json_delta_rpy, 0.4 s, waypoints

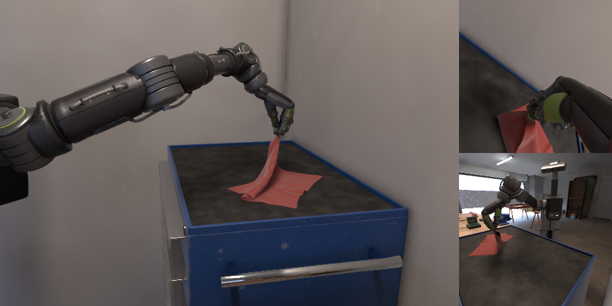R 635 -382 233, 2 -2 -100, 57 -82 2, 0, tips 16 44 113, 26 53 110, 7 57 115, -11 51 111, -28 53 98. Camera -303 -831 428, 81 53 -25, 54 -84 0

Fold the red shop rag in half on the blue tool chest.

{"arm": {"position": {"x": 1.5, "y": -6.2, "z": 0.0}, "rotation": {"roll": 0.1, "pitch": 0.1, "yaw": 0.0}, "thumb": {"thumb_x": 2.6, "thumb_y": 17.3, "thumb_z": -6.5}, "index": {"index_x": -2.7, "index_y": -6.8, "index_z": -3.3}, "middle": {"middle_x": -0.7, "middle_y": -5.9, "middle_z": -2.7}, "ring": {"ring_x": 0.0, "ring_y": -0.1, "ring_z": 0.0}, "little": {"little_x": 0.2, "little_y": 0.6, "little_z": -0.2}}}
